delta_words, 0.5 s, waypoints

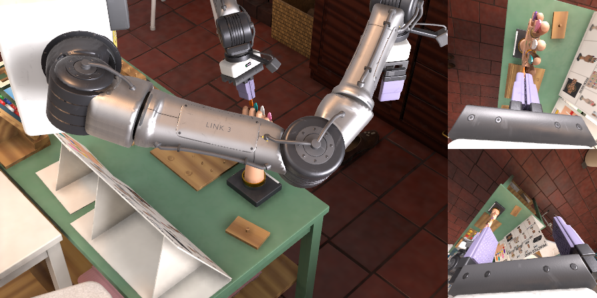R 290 790 1013, 0 100 0, 14 0 -99, 94. L 41 1053 1293, 18 97 -18, -73 1 -68, 1. Camera 1350, -1 69 72, 100 2 0

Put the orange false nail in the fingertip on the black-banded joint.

R right 0 L left 4 down 5 near 1 ccw 1 tipleft 1 close 1
